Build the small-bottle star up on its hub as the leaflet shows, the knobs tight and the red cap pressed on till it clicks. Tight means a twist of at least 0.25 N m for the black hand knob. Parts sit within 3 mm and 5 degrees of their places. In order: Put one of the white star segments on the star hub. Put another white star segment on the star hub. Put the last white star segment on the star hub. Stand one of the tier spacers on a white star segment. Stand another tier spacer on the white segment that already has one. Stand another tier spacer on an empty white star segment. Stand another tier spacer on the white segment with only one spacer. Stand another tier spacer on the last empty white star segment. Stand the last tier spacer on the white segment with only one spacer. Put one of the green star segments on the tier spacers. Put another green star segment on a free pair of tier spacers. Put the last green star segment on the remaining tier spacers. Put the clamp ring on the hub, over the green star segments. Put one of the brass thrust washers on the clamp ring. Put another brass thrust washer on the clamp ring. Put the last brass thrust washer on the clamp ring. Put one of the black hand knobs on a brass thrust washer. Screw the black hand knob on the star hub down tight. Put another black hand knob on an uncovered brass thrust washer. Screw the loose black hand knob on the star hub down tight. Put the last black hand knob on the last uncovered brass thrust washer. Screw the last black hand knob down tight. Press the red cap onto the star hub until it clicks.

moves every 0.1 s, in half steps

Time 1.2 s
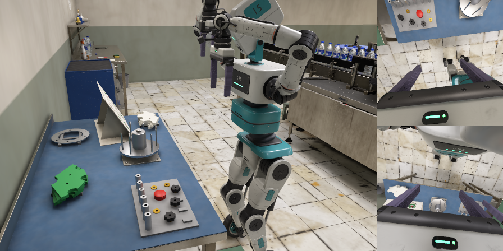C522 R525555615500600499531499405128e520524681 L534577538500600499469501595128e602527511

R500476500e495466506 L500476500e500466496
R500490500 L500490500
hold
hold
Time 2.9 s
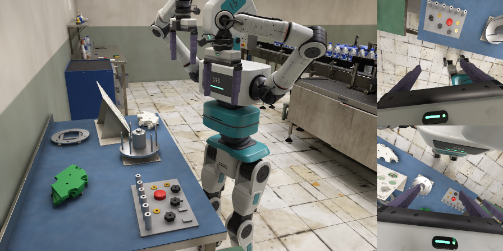C522 R495552567500600500563500422128e468520630 L531574498500600500437500578128e605523498

L502498504 B517501521
B505500504
R501498506 B501500489
L500498504 B503500475
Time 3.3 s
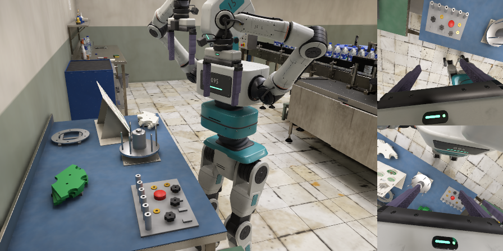C522 R494552566500600500563500422128e464520625 L529574497500600499437500578128e603523496

B506500462
L494502497 B508500450
B510499441
B511499434
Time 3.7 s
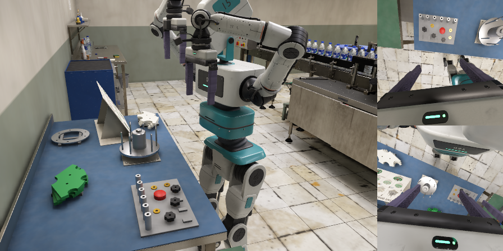C522 R485552575500600499550500413128e466520636 L509574501500600499450501587128e585523489

R500500502 L498500502 B512499429
B512499426
B512499426
R500500502 B512500429
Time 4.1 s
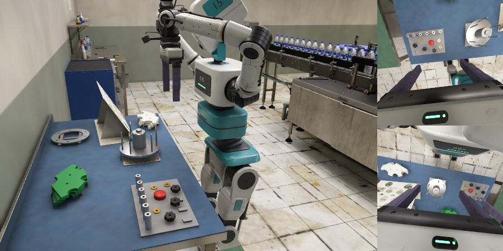C522 R477552588500600499532499405128e471520654 L486574511500600499468501595128e555523484

B511500434
B509499442
B507499452
B506500464
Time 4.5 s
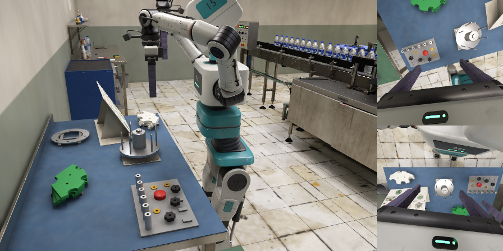C522 R472552602500600499513499401128e478520667 L466574524500600499487501599128e530523485

R502498498 B504500477
L502500496 B501500490
hold
hold
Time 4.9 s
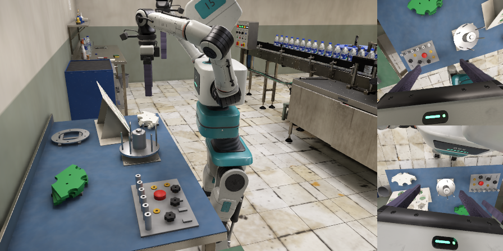C522 R472552603500600499510499401128e480520669 L464574526500600499490501599128e525523485

hold
hold
hold
hold
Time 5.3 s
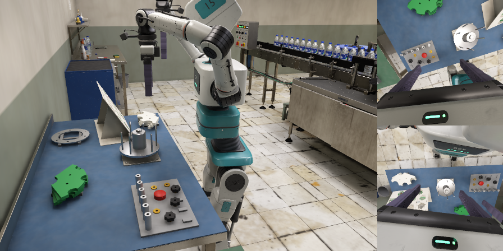C522 R472552603500600499510499401128e480520669 L464574526500600499490501599128e525523485

R492520519500504500482e509500527 L504518484
R482542542500508500500e520498556 L506540464
R473562564500516500500e520510580 L508562445
R468578579500522500500e509532589 L509578431
